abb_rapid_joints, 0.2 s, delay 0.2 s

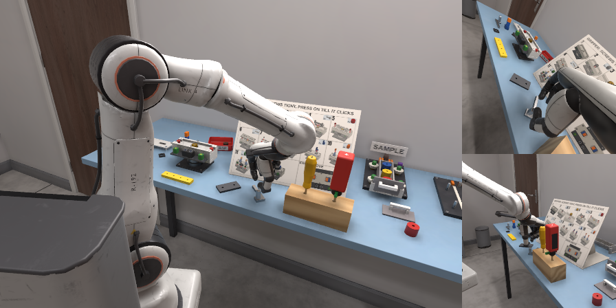R joints 54 0 121 31 69 -121, 436 -258 878, 8 3 -100, 93 36 9, 12, tips 24 43 155, 25 90 156, 9 62 105, -14 58 94, -31 55 85. Torso joints 357. Base. Camera -354 -218 1391, 89 6 -46, 8 -100 2
MoveAbsJ [54.3,-0.4,120.9,30.5,68.7,-120.9], vmax, fine, tool0;
g_MoveTo 12.0;
Set_thumb [24.1,42.8,154.9];
Set_index [24.8,90.2,156.5];
Set_middle [9.1,62.0,105.5];
Set_ring [-14.4,57.6,93.6];
Set_little [-30.6,55.3,84.5];
Set_torso [356.9];
Set_base [0.0,0.0,0.0];

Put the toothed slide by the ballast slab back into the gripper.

MoveAbsJ [54.7,0.0,122.0,31.2,66.2,-120.3], vmax, fine, tool0;
Set_thumb [24.0,42.9,154.9];
Set_index [24.7,90.5,156.3];
Set_middle [9.0,62.3,105.6];
Set_ring [-14.5,57.6,93.8];
Set_little [-30.0,55.3,84.9];
Set_base [0.0,0.1,0.0];
